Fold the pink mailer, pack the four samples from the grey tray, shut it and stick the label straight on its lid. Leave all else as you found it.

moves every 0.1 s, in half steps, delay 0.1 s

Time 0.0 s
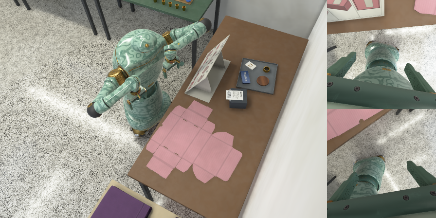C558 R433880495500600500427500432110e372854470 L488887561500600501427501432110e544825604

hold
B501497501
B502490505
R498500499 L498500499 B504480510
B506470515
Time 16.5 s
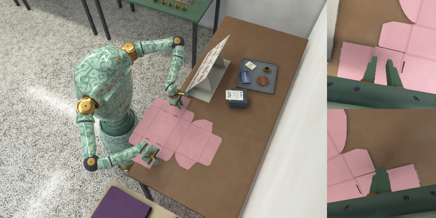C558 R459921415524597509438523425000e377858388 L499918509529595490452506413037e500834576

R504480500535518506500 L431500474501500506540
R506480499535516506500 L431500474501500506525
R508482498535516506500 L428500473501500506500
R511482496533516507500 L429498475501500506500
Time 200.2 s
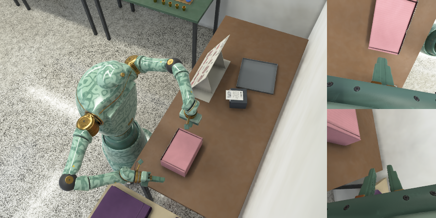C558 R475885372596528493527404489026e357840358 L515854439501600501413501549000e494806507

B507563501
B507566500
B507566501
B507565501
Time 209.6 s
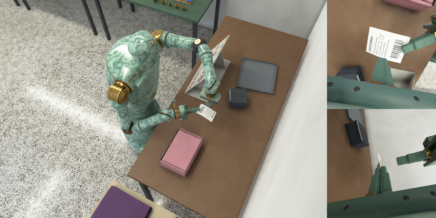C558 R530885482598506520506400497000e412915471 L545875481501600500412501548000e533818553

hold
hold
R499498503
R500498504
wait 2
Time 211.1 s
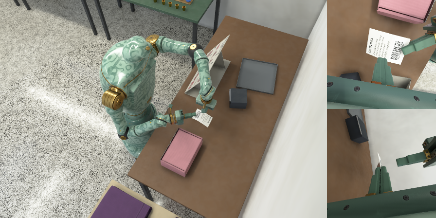C558 R522885471598506520506400496000e404915459 L537875469501600500412501548000e524818541

R497498499 B494445500
B494444500
B494444500
B494448500
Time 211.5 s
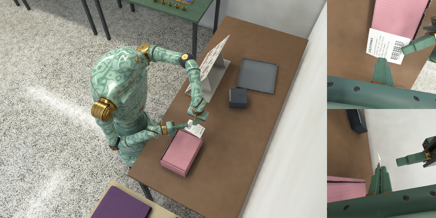C558 R508885452598506520506400496000e390915440 L523875451501600500412501548000e511818522

B495453500
B495458500
B496466500
B497475500
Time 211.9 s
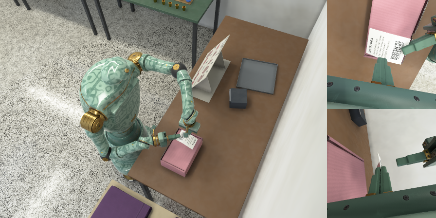C558 R496885435598505520506400496000e379915423 L511875434501600501412501548000e499818506

B499484500
hold
hold
hold
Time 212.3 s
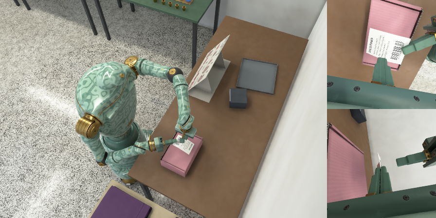C558 R492885429598505520506400496000e374915417 L507875427501600501412501548000e495818500

hold
hold
hold
hold
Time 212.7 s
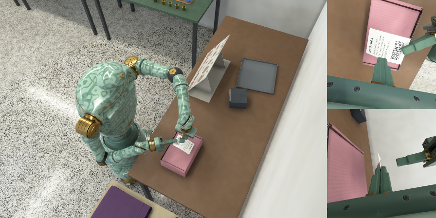C558 R492885429598505520506400496000e374915417 L507875428501600500412501548000e495818500

hold
R501498502 L501498502 B500500498
R503498505500498500500 L503498505500498500500 B500501496
R505500506500496500500 L504500509500496500500 B499502493
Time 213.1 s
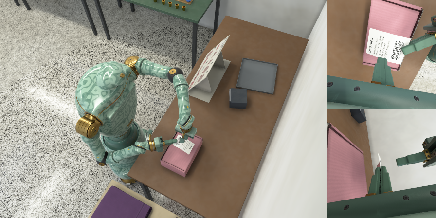C558 R492885429598505520506400496000e374915417 L507875427501600500413501549000e495818499

R507500510500496500500 L508500512500496500500 B499503491
R508498512500496500500 L510498515500496500500 B499504488
R510498515500494500500 L511498517500494500500 B499505486
R513500518500492500500 L513500521500492500500 B498505483
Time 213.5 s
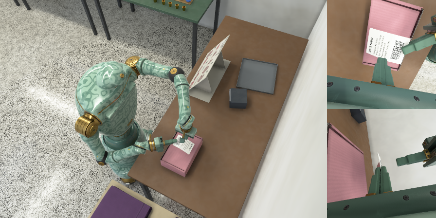C558 R492885429598506520506400496000e374915418 L507875428501600500412501548000e497818500

R514500518500492500500 L514498522500492500500 B498505481
R512498519500492500500 L515498524500492500500 B498506480
R516498521500492500500 L516498525500492500500 B498507479
R517500522500490500500 L518500527500492500500 B498507478
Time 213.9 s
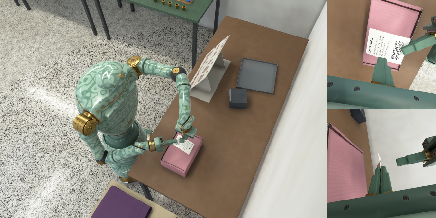C558 R492885429598506520506400496000e374914419 L507875428501600500412501548000e499817500

R518498522500490500500 L518498527500490500500 B498507477
R515500521500490500500 L517498525500490500500 B498508476
R517498523500490500500 L517498527500492500500 B498508476
R517500522500492500500e516492485 L517500529500492500500 B498507476
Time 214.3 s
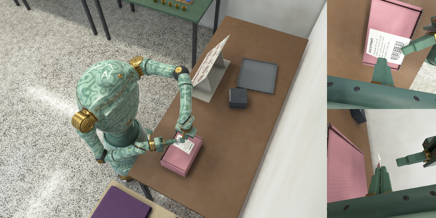C558 R492885429598505520506400496000e374913420 L507875428501600500412501548000e503817501

R516498523500492500500e517492486 L515500526500490500500 B498507477
R514500520500492500500 L515498524502490499500 B498507478
R515498521500490500500 L516498525502492499500 B498507480
R513498517500492500500 L515498523500492500500 B498506481
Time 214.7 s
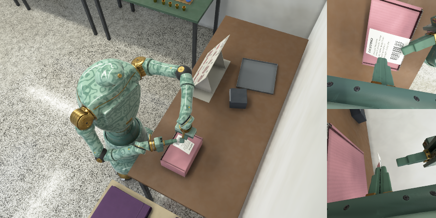C558 R492885429598506520506400496000e373912421 L507875428501600500412501548000e507816501

R512498516500492500500 L513500520500494500500 B499505482
R510500515500494500500 L511500517500494500500 B499505484
R509500511499496498500 L509500514501496502500 B499504487
R508498512500496500500 L509498513501496502500 B499503489
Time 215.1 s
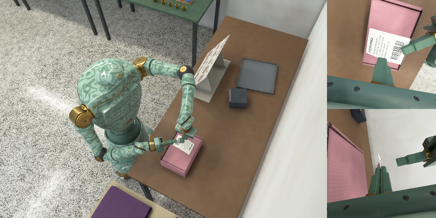C558 R492885429598505520506400496000e372911422 L507875427501600500412501548000e510816500

R505498509500496500500 L505498509500496500500 B499503492
L502498506 B499502495
hold
hold
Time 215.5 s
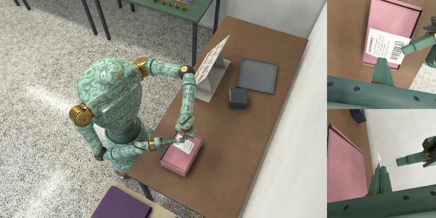C558 R492885429598505520506400496000e372910423 L507875428501600500412501548000e511815500

hold
hold
R499522501 L499522501
R500544500501500501500 L499546499
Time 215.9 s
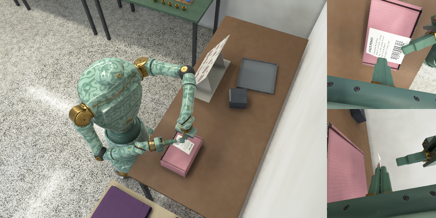C558 R492885429598505520506400496000e372910423 L507875428501600500412501548000e511815500

R499550499506500513500 L505558488
R496542498513502526500 L508558476
R493538501514502530500 L509560474
R493536504515502529500 L507560475
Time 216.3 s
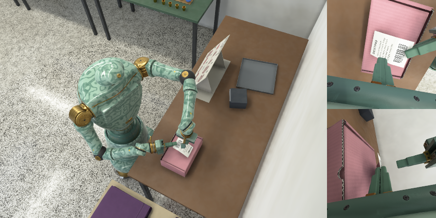C558 R492895429597516520518402490000e370911425 L508888424501600501412500548000e511822497

R491532505513500523500 L507562478
R491526505509500516500 L505562482
R494516503 L502552490
L500538497
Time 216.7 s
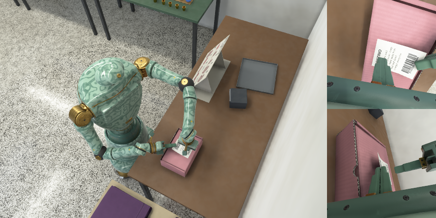C558 R490902429594528521532407482000e371911425 L510901420501600501413500548000e509831492

L500532500
R500498503500500500514 L499528501
R500496500500500500509 L499518501
R499494501
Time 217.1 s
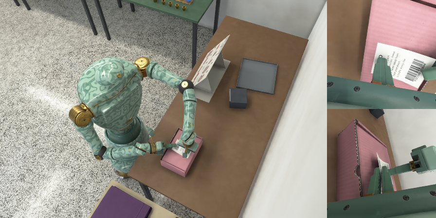C558 R490902430594528521532407482012e371911425 L510907420501600500412501548000e509836491

R488494505
R478496512 L499504501
R462492515 L497492503
R450482510500500500532 L491478505e501478504
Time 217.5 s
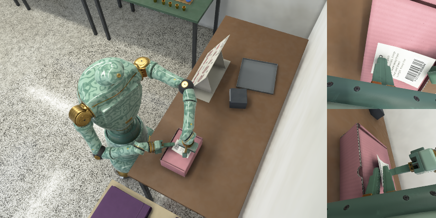C558 R487901431594528521532407482009e369912426 L510907420501600500412501548000e509836491

R446458482e462490467 L466480519
R449440446 L445494531
R455442422 L458516522
R458452411 L484526509
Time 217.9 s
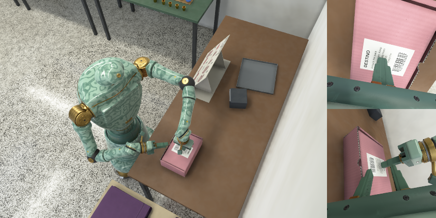C558 R476892425594528521532407482041e361910420 L502905424501600500413501548000e511832494

R460466402500498500500 L499520501
R461476400 L500504503
R469484415 L497490503
R478488439 L490476507
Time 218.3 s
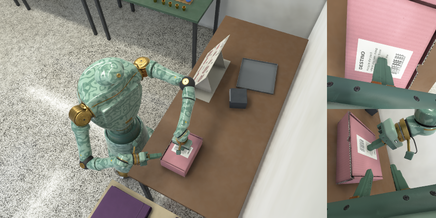C558 R467885404593529522533407482041e354903408 L501907424501600500412501548000e511833494

R489490470 L466478519
L445494531
R500500500 L458516525
L482526510
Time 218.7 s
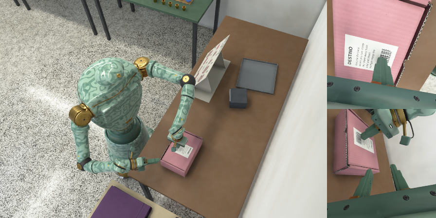C558 R465884399593529522533407482041e351901404 L493905429501600500413501548000e512830496

L497522503
L500504500
L500484500
L500460503500500500540
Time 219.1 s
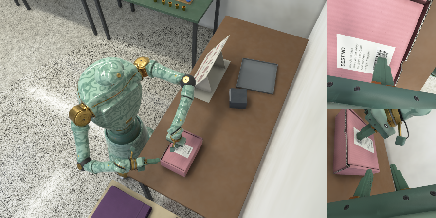C558 R465884398593529522533407482041e351901404 L493907429501600500412501548000e512831496

L501432507
L505416517
R499498501 L511424539
L517438560e518456562
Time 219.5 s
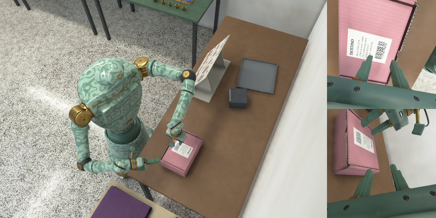C558 R465884399593528522532407482041e351901404 L493893432501600500412501548040e513824499

L520452576e520460576
L521464583
L521470589
L521472586
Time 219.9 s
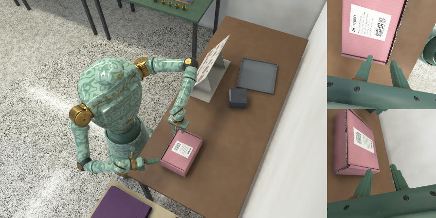C558 R465884399593528522532407482041e351901404 L498884448501600499412501548040e517816514

L517476570
L513482553
L507490529
hold
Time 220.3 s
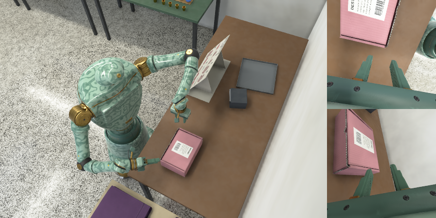C558 R465884399593528522532407482041e351901404 L501879461501600499412501548040e519815530

L500500503
hold
hold
hold
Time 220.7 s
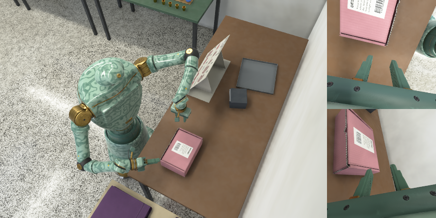C558 R465884399593529522533407482041e351901404 L501879462501600500412501548040e519814531

hold
R499500499
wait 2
R499500501
hold
